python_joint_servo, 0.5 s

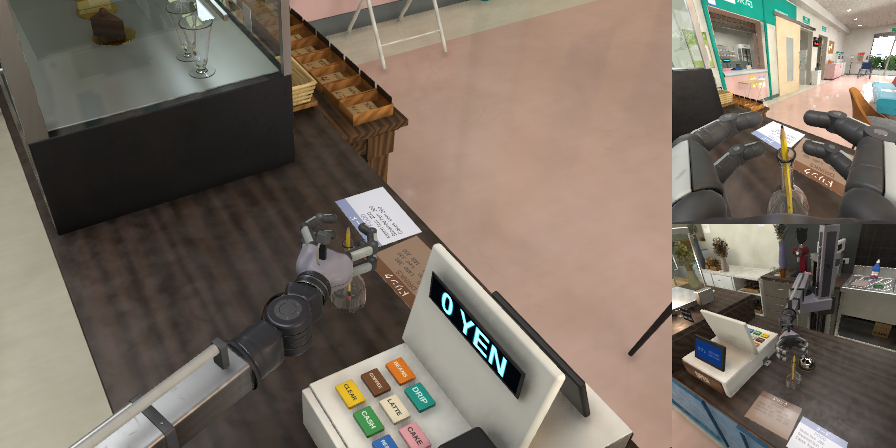R joints -64 129 120 88 -20 3, 399 899 180, 11 99 -1, 99 -11 -1, 40, tips 18 -29 131, 18 27 131, -18 28 131, -18 -28 131. Torso joints 628. Camera 645 -31 1036, -21 72 -66, 96 28 1
arm.servo_j([-1.113, 0.129, 0.120, 1.532, -0.351, 0.045])
arm.gripper.move(0.040)
arm.move_thumb(0.018, -0.029, 0.131)
arm.move_index(0.018, 0.027, 0.131)
arm.move_middle(-0.018, 0.028, 0.131)
arm.move_ring(-0.018, -0.028, 0.131)
torso.move(0.628)

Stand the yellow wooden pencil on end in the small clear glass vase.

arm.servo_j([-1.107, 0.121, 0.113, 1.534, -0.353, 0.043])
arm.gripper.move(0.045)
arm.move_thumb(0.018, -0.031, 0.131)
arm.move_index(0.018, 0.030, 0.131)
arm.move_middle(-0.018, 0.031, 0.131)
arm.move_ring(-0.018, -0.031, 0.131)
